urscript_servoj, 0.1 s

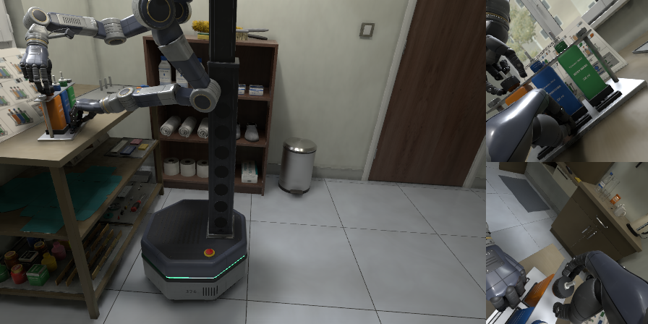R joints 1 73 -71 58 94 -74 -55, 491 114 933, 0 -1 -100, -26 97 -1, 47, tips 15 16 125, 24 77 125, 7 78 126, -10 41 66, -21 39 60. L joints 29 -28 -44 98 -86 -15 71, 438 51 790, 58 -2 -82, -82 2 -58, 0, tips 12 -48 121, 21 -48 125, 4 -53 127, -12 -47 121, -28 -49 110. Torso joints 578. Base. Camera -144 1173 1199, -5 -89 -45, -100 3 5
servoj([0.0215, 1.2656, -1.2313, 1.0069, 1.6416, -1.2975, -0.9665]) # right
rq_move(130) # right
set_thumb([0.015, 0.016, 0.125]) # right
set_index([0.024, 0.077, 0.125]) # right
set_middle([0.007, 0.078, 0.126]) # right
set_ring([-0.010, 0.041, 0.066]) # right
set_little([-0.021, 0.039, 0.060]) # right
servoj([0.5016, -0.4903, -0.7662, 1.7090, -1.5083, -0.2582, 1.2393]) # left
rq_move(255) # left
set_thumb([0.012, -0.048, 0.121]) # left
set_index([0.021, -0.048, 0.125]) # left
set_middle([0.004, -0.053, 0.127]) # left
set_ring([-0.012, -0.047, 0.121]) # left
set_little([-0.028, -0.049, 0.110]) # left
set_torso([0.578])
set_base([0.000, 0.000, 0.0000])

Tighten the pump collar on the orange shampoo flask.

servoj([-0.1290, 1.3197, -1.1788, 0.7213, 1.7426, -1.5262, -1.4187]) # right
rq_move(131) # right
set_thumb([0.015, 0.015, 0.125]) # right
set_middle([0.007, 0.077, 0.126]) # right
set_little([-0.021, 0.039, 0.059]) # right
servoj([0.5020, -0.4898, -0.7657, 1.7027, -1.5073, -0.2593, 1.2393]) # left
set_thumb([0.016, -0.047, 0.122]) # left
set_index([0.021, -0.043, 0.124]) # left
set_middle([0.004, -0.047, 0.124]) # left
